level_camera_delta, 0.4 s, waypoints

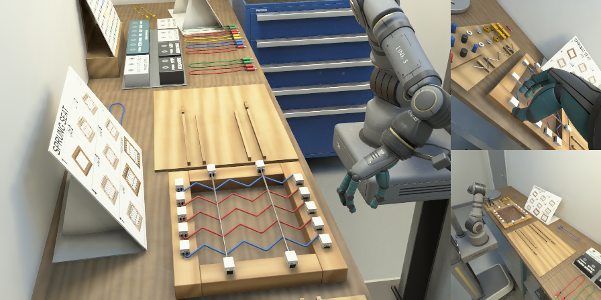R 244 592 794, -2 100 -2, -99 -3 -11, 30, tips 12 18 104, 21 60 105, 5 61 105. Base. Camera 743, -1 51 86, 100 2 0

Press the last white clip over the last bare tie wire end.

R503500501500500500499t500500500i500500500m500500500 B500500500
